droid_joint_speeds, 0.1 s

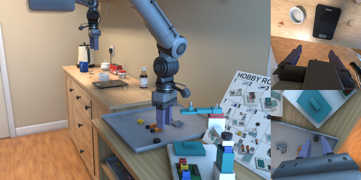R joints 36 76 -79 99 -50 -17 -14, 307 -468 92, 0 0 -100, -88 -48 0, 35. L joints 5 91 -21 118 -75 -6 117, 319 473 283, 0 0 -100, 0 -100 0, 94. Torso joints 742. Base. Camera -132 -1178 441, 40 88 -26, 91 -42 0

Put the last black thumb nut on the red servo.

[0.08, -0.25, -0.40, -0.11, 0.32, -0.17, 0.33, 0.63, 0.01, -0.01, 0.01, -0.01, -0.01, 0.00, 0.00, 0.00, 0.000, 0.000, 0.000, 0.00]
